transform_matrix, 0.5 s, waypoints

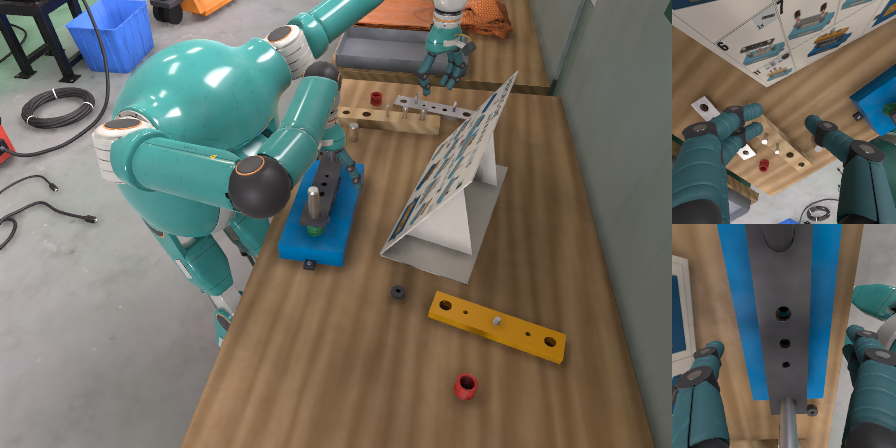R 311 53 104, 2 -4 -100, -91 -41 0, 126, tips 0 -75 145, 12 74 146, -12 74 147. L 407 380 214, 0 0 -100, -36 -93 0, 45, tips 0 31 145, 12 -30 146, -12 -31 146. Base. Camera 801 -593 784, -41 57 -71, 82 57 -1
right matrix: 0.409 -0.912 0.021 0.311 -0.911 -0.410 -0.043 0.053 0.048 -0.001 -0.999 0.104; gripper: 0.126; thumb: 0.000 -0.075 0.145; index: 0.012 0.074 0.146; middle: -0.012 0.074 0.147
left matrix: 0.933 -0.360 0.001 0.407 -0.360 -0.933 0.001 0.380 0.001 -0.001 -1.000 0.214; gripper: 0.045; thumb: 0.000 0.031 0.145; index: 0.012 -0.030 0.146; middle: -0.012 -0.031 0.146
base: 0.000 0.000 0.000

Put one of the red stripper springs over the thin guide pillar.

right matrix: 0.403 -0.915 0.002 0.324 -0.915 -0.403 -0.003 0.066 0.004 -0.001 -1.000 0.128; gripper: 0.125; index: 0.012 0.074 0.147
left matrix: 0.931 -0.364 -0.001 0.407 -0.364 -0.931 -0.007 0.381 0.002 0.007 -1.000 0.213
